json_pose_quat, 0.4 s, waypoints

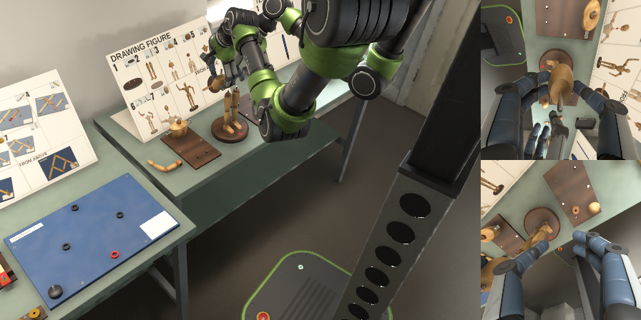R 511 -197 204, -2 -1 -100, -61 -79 2, 35, tips 0 -27 145, 12 25 147, -12 26 146. L 552 -93 218, 0 0 -100, 98 -18 0, 30, tips 0 25 145, 12 -23 146, -12 -23 147. Base. Camera -132 820 990, 39 -60 -70, -81 -59 6
{"right": {"position": [0.511, -0.197, 0.204], "rotation": [0.007, 0.946, -0.325, -0.010], "gripper": 0.035, "thumb": [0.000, -0.027, 0.145], "index": [0.012, 0.025, 0.147], "middle": [-0.012, 0.026, 0.146]}, "left": {"position": [0.552, -0.093, 0.218], "rotation": [0.000, -0.768, -0.640, -0.001], "gripper": 0.030, "thumb": [0.000, 0.025, 0.145], "index": [0.012, -0.023, 0.146], "middle": [-0.012, -0.023, 0.147]}, "base": [0.000, 0.000, 0.000]}

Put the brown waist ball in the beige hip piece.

{"right": {"position": [0.500, -0.227, 0.171], "rotation": [0.005, 0.988, -0.157, -0.005], "gripper": 0.036, "index": [0.012, 0.026, 0.147]}, "left": {"position": [0.530, -0.127, 0.208], "rotation": [0.000, -0.768, -0.640, 0.000], "gripper": 0.015, "thumb": [0.000, 0.007, 0.139], "index": [0.012, -0.009, 0.142], "middle": [-0.012, -0.009, 0.142]}}
